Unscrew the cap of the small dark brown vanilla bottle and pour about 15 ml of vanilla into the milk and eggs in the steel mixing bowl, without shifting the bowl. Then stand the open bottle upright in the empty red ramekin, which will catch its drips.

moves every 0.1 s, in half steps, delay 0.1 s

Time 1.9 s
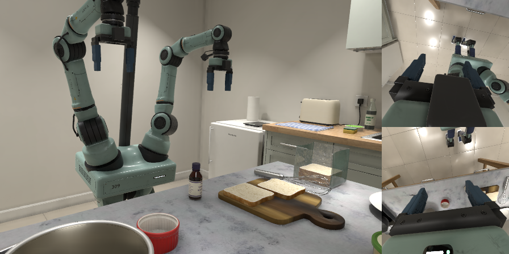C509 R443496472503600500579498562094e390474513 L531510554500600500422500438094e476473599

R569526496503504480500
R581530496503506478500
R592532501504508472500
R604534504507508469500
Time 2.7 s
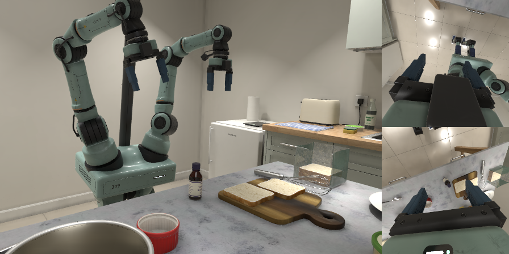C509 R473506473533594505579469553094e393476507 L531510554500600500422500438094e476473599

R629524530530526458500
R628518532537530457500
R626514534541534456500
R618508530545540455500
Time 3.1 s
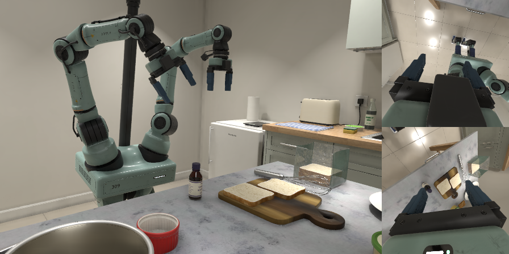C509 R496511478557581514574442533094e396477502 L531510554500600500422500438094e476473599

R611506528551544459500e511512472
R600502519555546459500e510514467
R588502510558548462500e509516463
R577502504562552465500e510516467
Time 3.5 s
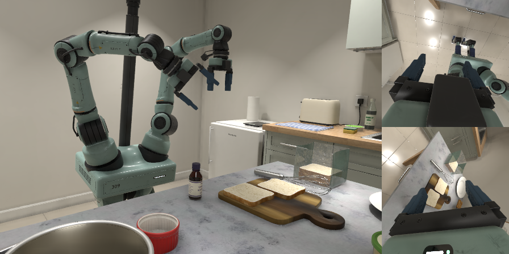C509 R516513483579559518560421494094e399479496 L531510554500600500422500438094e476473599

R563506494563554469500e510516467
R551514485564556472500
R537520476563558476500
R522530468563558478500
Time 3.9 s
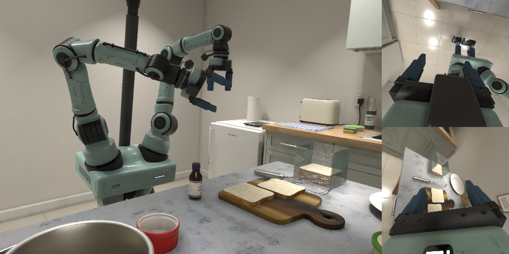C509 R529514483593536508535422447094e401482491 L531510554500600500422500438094e476473599

R506536464560558481500
R493546459557558485500e507522469
R481550459555558486500e507518477
R470554460550558489500e507518477
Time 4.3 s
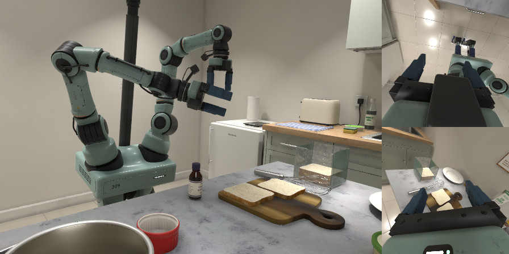C509 R531520477595526485501448415094e402486484 L531510554500600500422500438094e476472599

R460558462545556490500e506520475
R451560466541554493500e506520475
R444560468536552494500e505520477
R439556471531550497500e505518479
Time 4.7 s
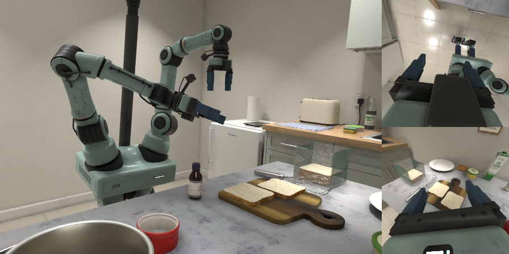C509 R523532469586529458463478410094e404490479 L531510554500600500422500438094e476473599

R438554475527546498500e505518481
R437548479523542499500e504516482
R438544483519538498500e504516484
R442538486515534499500e503514486
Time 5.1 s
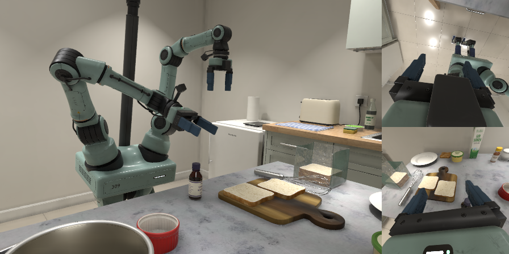C509 R514540465574536443441493420094e404493476 L531510554500600500422500438094e476473599

R447532490510530500500e505514487
R455526491508526502500e505512489
R460520495506522501500e504510491
R470514497506516501500e501506494
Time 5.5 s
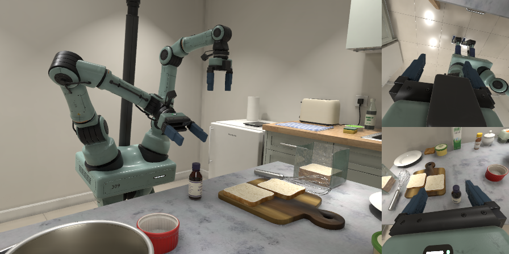C509 R503547463560541431425499434094e404496473 L531510554500600500422500438094e476473599

R478510499504512501500e501504496
R486506497
hold
hold
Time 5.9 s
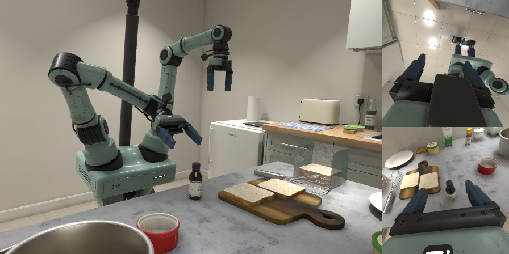C509 R499549463555543428421500439094e404496473 L531510554500600500422500438094e476473599

hold
R500506498497500497500 L500500500500522500500
R501514496495500497495 L500500500500546500500
R502530492491500494500 L500500500500578500500
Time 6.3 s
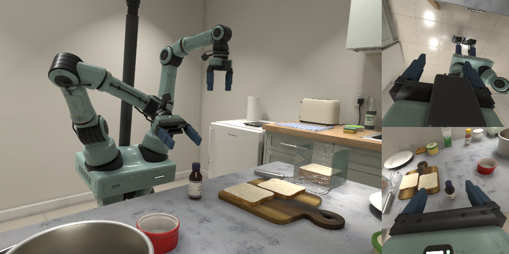C509 R499549462555541428421500439094e404496473 L531510554500600500418500443094e476473600

R503542488488500491497 L500500500500600500500
R503552486484500488500 L500500500500616500500
R503554486483500486496 L500500500500620500500
R504554484483500486500 L500500500500622500500
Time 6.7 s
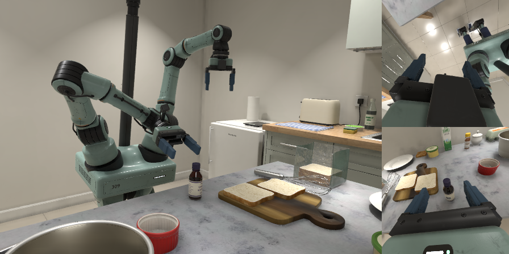C509 R499558460558531424421500439082e411505466 L531510554500600500401500512094e480474604

R506554485485500486495 L500500500500622500500
R511552478486500489500 L500500500500622500500
R519548470488500491492 L500500500500622500500
R528538457 L500502500500620500500
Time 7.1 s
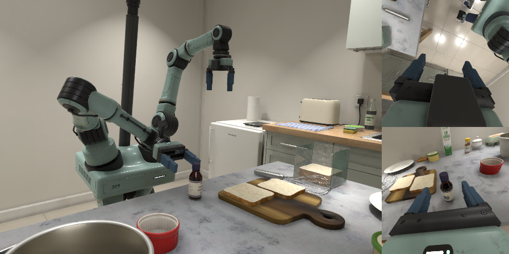C509 R501567456560519422421500439069e418517460 L531510554500600500436500577094e485476607

R534530451496500499492 L500502500500620500500
R538520451 L500502500500622500500e514506509
R535516457500500500497 L500500500500618500500
R528510468 L500500500500600500500
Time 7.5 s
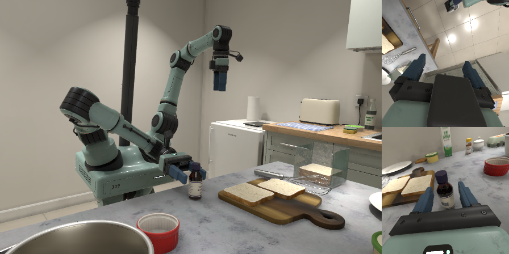C509 R508572448560517422421500439058e420522458 L531510554500600500506500600094e488477609

R518506477 L500500498500576500500
L500500500500544500500
R503500497 L500500500500520500500
hold
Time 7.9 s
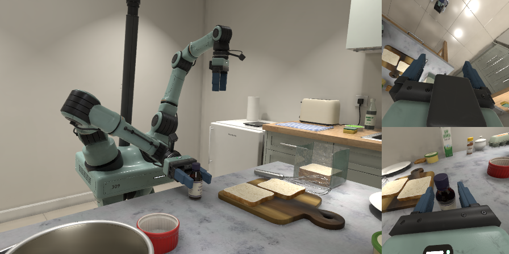C509 R510572445560517422421500439058e420523458 L531510554500600500541500591094e489477610

R500500500500500500460
R500500500500500500460
R500500500500500500460
R500500500500500500490
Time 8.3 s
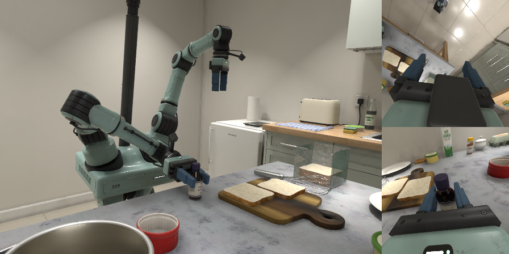C509 R510572445560517422421500439041e420523458 L531510554500600500541500591094e489477610

R500500500500500500490
R500500500500500500490
hold
hold
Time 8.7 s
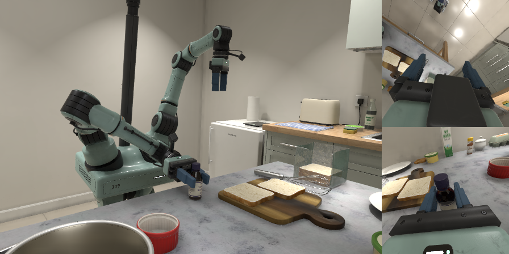C509 R510572445560517422421500439041e420523458 L531510554500600500541500591094e489477610

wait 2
R498496500 L496502489500504500500
R498492500 L493508476500506500495
R498482500 L487518450500514500500
R500476500 L482526428500518500495
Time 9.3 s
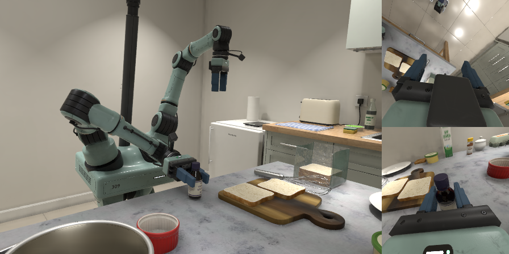C509 R510571445560517422421500439041e420522458 L530511550500600500544500590089e491477608

R500476500 L475534406500526500500
R500482498 L472536399500526500500
L479526425498520500500
L488512462
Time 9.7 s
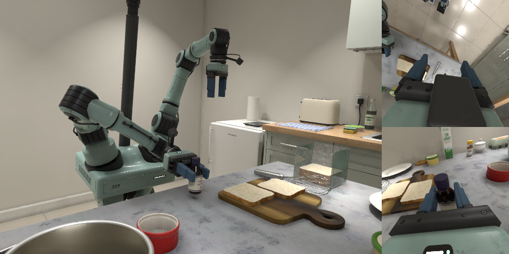C509 R510568445560517422421500439041e419519459 L526517535500600501556500583084e495477602

hold
R500498502 L500500502
L500500502500500500500
L499504494500502500496
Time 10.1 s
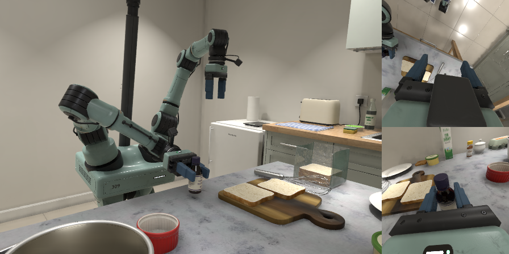C509 R510568444560517422421500439041e418519459 L526517533500600500558500582084e496477599

R500500502500498500500 L491516461500512500500
R499500506500494500500 L481530422500522500491
R500500510500486500500 L474540393500528500500
R501500515500478500500 L470542384500530500495
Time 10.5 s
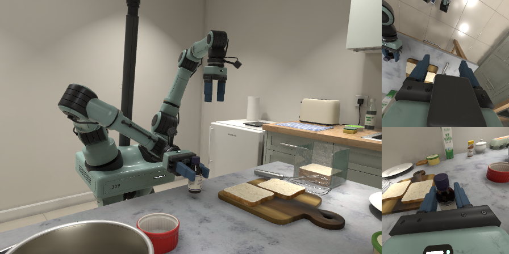C509 R510568445561517423422500438041e418519459 L524521524500600500565500576075e498477595

R501500521500472500500 L468542384500532500500
R500500525500468500500 L466542381500532500495
R500500525500468500500 L467542379500532500500
R499500522500472500500 L468544382500532500495
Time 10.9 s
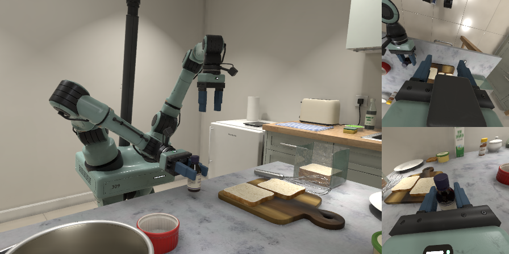C509 R510568449575517437436500423041e410516459 L517529500500600501580500560065e504480573

R500500516500478500500 L467542387498532500500
R500498510500486500500 L467542394498532500496
L465542395498532500500
R500500502 L468546398498532500495
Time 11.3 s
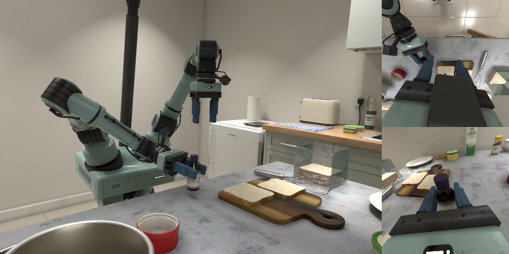C509 R510568452582517445444500417041e405514460 L511537480500600501590500543056e505486554

L470548401498532500500
L474546408498530500496
L476542418500528500500
L480538429500526500500
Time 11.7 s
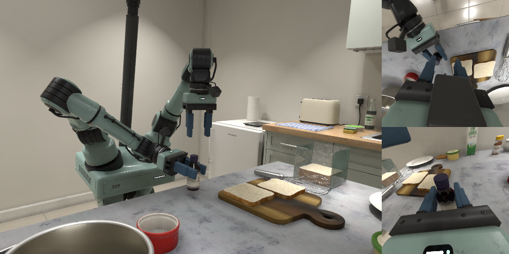C509 R510568452582517445444500417041e406515460 L507544465500600500596500527047e504493541

L484530447500520500500
L490520463498512500500
L496508481498506500500
L499502494498502500503
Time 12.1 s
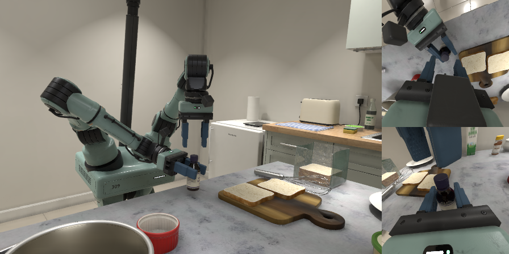C509 R510568452582518445444500417041e406515460 L504549455500600500599500516047e500502529

hold
hold
L500500500500500500496
hold
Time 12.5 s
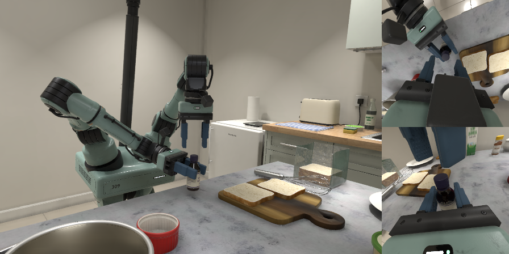C509 R510568452582517445444500417041e406515460 L504549455500600500599500515048e500502529

hold
L500512500
L502524500500500502493
L502540500
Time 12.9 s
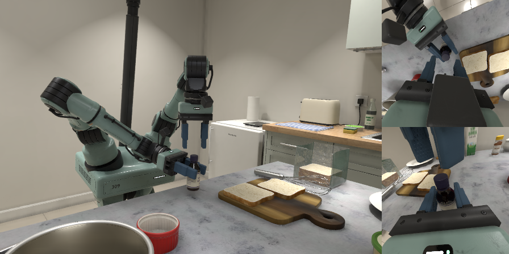C509 R510568452582517445444500417041e406515460 L504550455500600500599500515039e500502529

L502546499500500502497
L498542500500500500500
L500530500
L500516500
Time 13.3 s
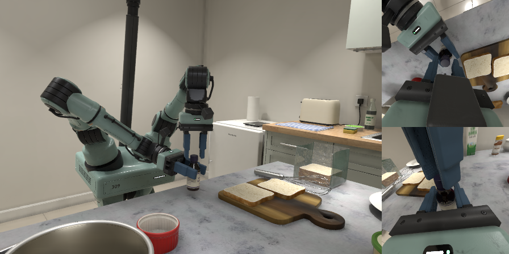C509 R510568452582518445444500417041e406515460 L504558455500600500599500515036e503502530

hold
hold
L500500500500500500464
hold
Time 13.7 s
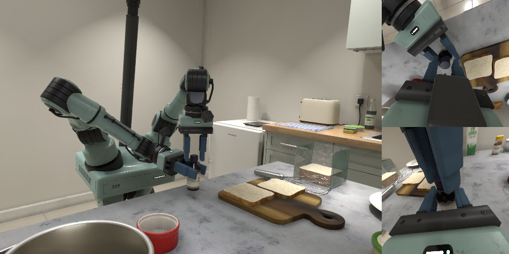C509 R510568452582517445444500417041e406515460 L505559455500600500599500515036e503503530

hold
hold
L500500500500496500500
L500500500500478500500
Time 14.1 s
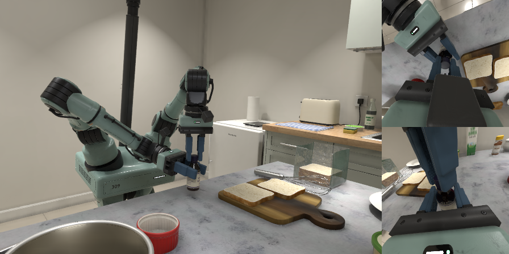C509 R510568452582517445444500417041e406515460 L505559455500600500599500515023e503503530

L498500500500452500500
L498500501500416500500
L498500501500390500500
L500500502500374500500
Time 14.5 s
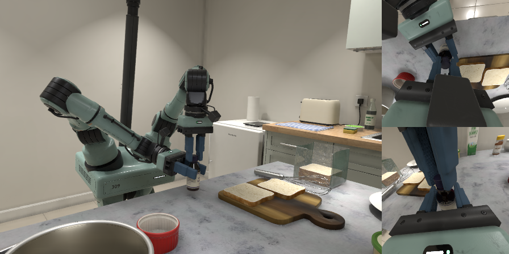C509 R510568452582517446445500417041e405515460 L504559455500600500588500547023e502502530

L500500502502370500500
L500500500502370500500
L500500500500370500500
L498500500500370500500
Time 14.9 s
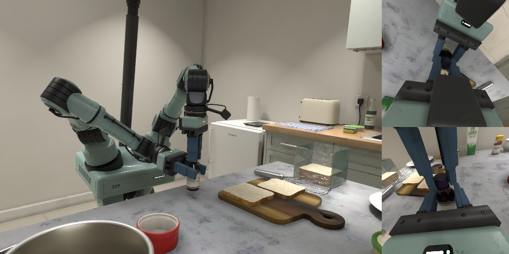C509 R510568452582518445444500417041e406515460 L505559455500600500527500596023e500501530

L498502501500368500500
L498502501500370502500
L498502501500370502500
L500502500500370502500
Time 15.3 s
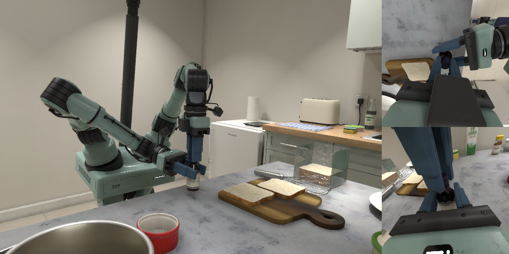C509 R510568452582517445444500417041e406515459 L504559455500600500448500586023e497499530

L500502500502370500500
L500502500502370500500
L500502500500370500500
L500502500500368500500
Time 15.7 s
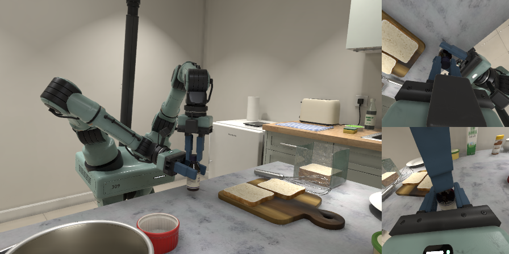C509 R510568452582518445444500417041e406515460 L504559455500600500402500522023e494498529

L500502500500368500500
L500502500500368500500
L500502500500370500500
L500502500500370500500e475496494
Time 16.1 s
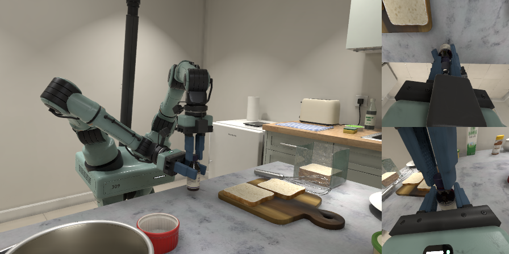C509 R510568452582517445444500417041e406515459 L504559455500600500424500435023e489497529

L500504500500370500500
L500504500500370500500
L502504500502370500500
L502504500502370500500
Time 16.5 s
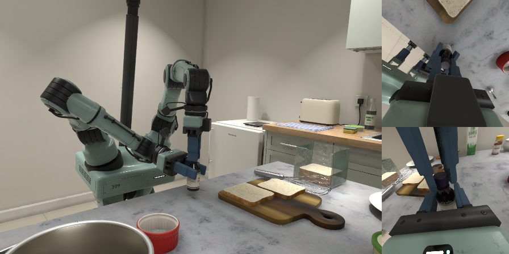C509 R510568452582517445444500417041e406515459 L504559455500600500484500401023e486497528

L502504500502370500500
L502504500500368500500
L502504500500372498500
L501504502500392500500
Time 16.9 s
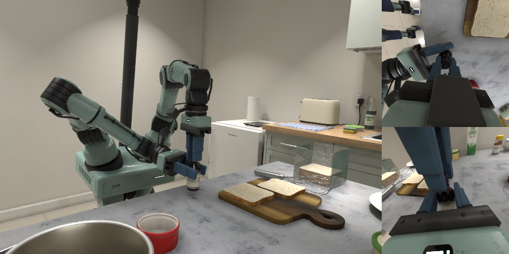C509 R510568452582518445444500417041e406515459 L504559455499600500561500421023e483497527

L500504502502418500500
L502496500500452500500
L500490500
L502486500
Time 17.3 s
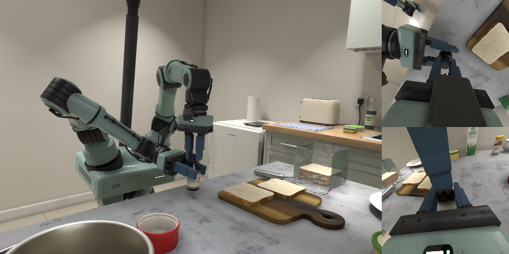C509 R510568452582517445444500417041e406515459 L504558455500600500591500458023e480497526

L502486500
L502492500
hold
hold
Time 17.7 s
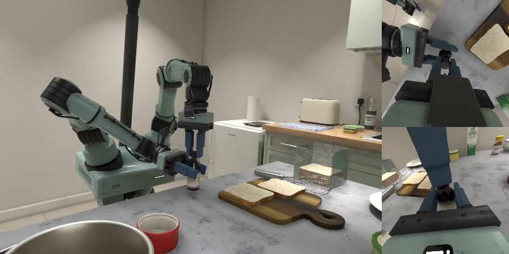C509 R510568452582517445444500417041e406515459 L505556455500600500591500458023e480497526

L500492502
L498484501
L500474502
R499500498 L501472502
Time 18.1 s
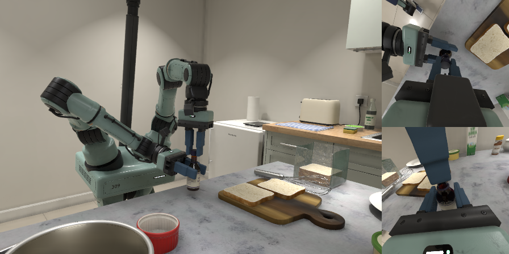C509 R510568452582517445444500417041e406515459 L504554455500600500591500458023e480497526

R492498490 L505478505
R485496478 L506488508
R475492459 L508494510
R465490440 L508498510
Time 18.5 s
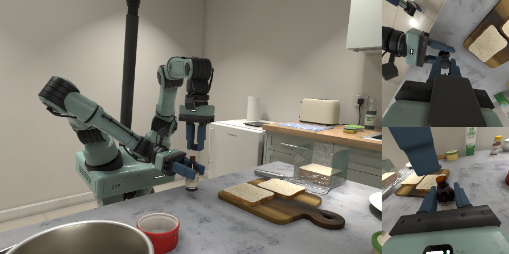C509 R508567448582518445444500417041e402513460 L506551457500600499591500458023e481496527

R453484421500502500500 L508498508
R446478407500506500500 L506498508
R444470397500512500500 L506500508500502500500
R446462389498518500500 L506506510500506500500
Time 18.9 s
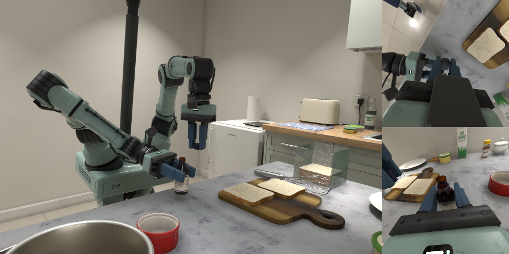C509 R499564432580518442441500419041e392509464 L507551458500600500591500458023e481495529

R449456385498524500500 L503520507502514500500
R449452383500528500500 L498534501500524500500
R451448384500532500500 L495548497500536500500
R451448384500534500500 L491556494500542500500
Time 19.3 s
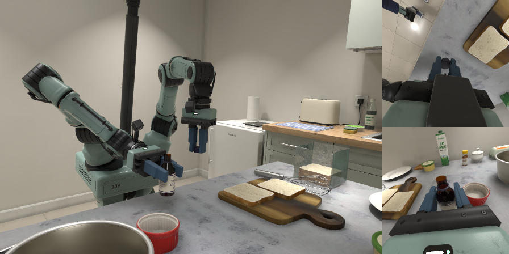C509 R491557414571517432431500428041e389505467 L507555459500600500586500449023e481495529

R451448384500534500500 L492560492500544500500
R452448382500534500500 L492562492500544500500
R450448381500534500500 L492560490500544500500
R449450383500532500500 L494558490500544500500
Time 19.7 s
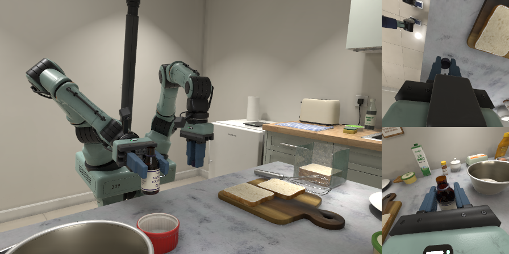C509 R481546390553517417416500446041e391501469 L505567457500600500566501425023e482497527

R449458385499530506500 L494560492500542500500e497516487
R446468387497526512500 L495560495498538500500
R446480389495520519500 L497560497498528500500
R444490390496512526500 L499556496500518500500
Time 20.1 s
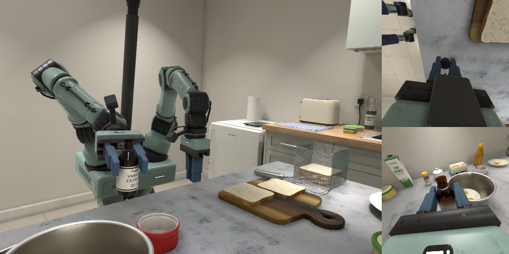C509 R472540369538519409408494461041e396503468 L504578456500600500546500411023e482499525

R443502392496506534500 L500548498
R440510396495504540500 L500538498500504500500
R446516405496502544500 L498524500
R454518417495500546500 L498516501500500500522
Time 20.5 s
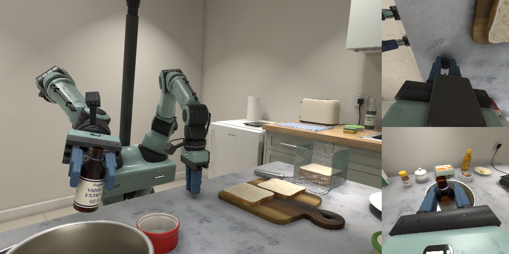C509 R461541350530524408411473464041e402508463 L504585456500600500542500409023e482502523

R466514435495498546500 L500506500500500500500
R476514453493500546500 L500500500
R486512472493500546500 L500492500
R493512488495500546500 L498480501
